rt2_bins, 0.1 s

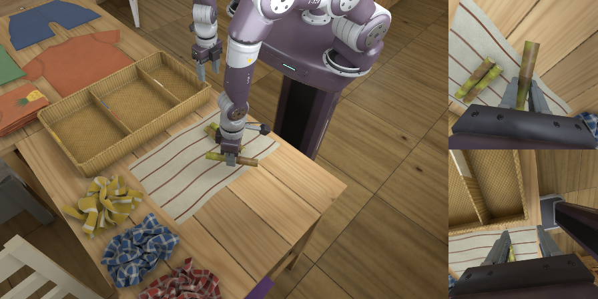R 222 -206 143, 0 0 -100, -100 0 0, 55. L 390 84 82, 0 1 -100, 82 57 0, 25. Base. Camera 778 462 831, -42 -44 -79, -72 69 -1

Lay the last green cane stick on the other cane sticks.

0 128 128 128 128 128 128 105 123 120 129 128 129 115 204 128 128 128
